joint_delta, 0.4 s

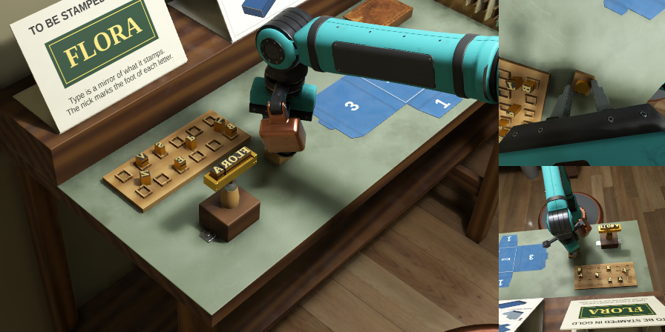R joints 12 -4 110 0 73 -116, 596 -118 41, 0 0 -100, -97 -23 0, 36. Base. Camera 218 947 1059, 27 -67 -69, -91 -41 3

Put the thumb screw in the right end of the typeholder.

R500501505500494500500 B500500500
